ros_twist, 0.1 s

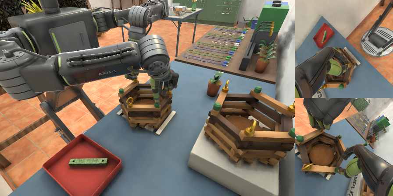R 541 3 147, 0 -1 -100, -19 98 -1, 34, tips 16 23 124, 24 71 126, 7 72 126, -10 40 66, -21 39 60. L 379 66 152, 6 33 -94, 16 93 34, 1, tips 15 -38 124, 24 -53 125, 7 -55 125, -10 -42 56, -22 -41 51. Base. Camera 758 -379 482, -45 64 -62, 83 56 -3

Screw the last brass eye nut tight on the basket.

right_twist: {linear: {x: 0.000, y: 0.000, z: 0.000}, angular: {x: 0.00, y: 0.00, z: 0.00}}
right_gripper: {position: 0.032}
right_thumb: {thumb_x: 0.000, thumb_y: 0.000, thumb_z: 0.000}
right_index: {index_x: 0.000, index_y: 0.000, index_z: 0.000}
right_middle: {middle_x: 0.000, middle_y: 0.000, middle_z: 0.000}
right_ring: {ring_x: 0.000, ring_y: 0.000, ring_z: 0.000}
right_little: {little_x: 0.000, little_y: 0.000, little_z: 0.000}
left_twist: {linear: {x: 0.000, y: 0.000, z: 0.000}, angular: {x: -0.03, y: -0.03, z: -1.37}}
left_gripper: {position: 0.000}
left_thumb: {thumb_x: 0.000, thumb_y: 0.000, thumb_z: 0.000}
left_index: {index_x: 0.000, index_y: 0.000, index_z: 0.000}
left_middle: {middle_x: 0.000, middle_y: 0.000, middle_z: 0.000}
left_ring: {ring_x: 0.000, ring_y: 0.000, ring_z: 0.000}
left_little: {little_x: 0.000, little_y: 0.000, little_z: 0.000}
cmd_vel: {linear: {x: 0.000, y: 0.000}, angular: {z: 0.00}}
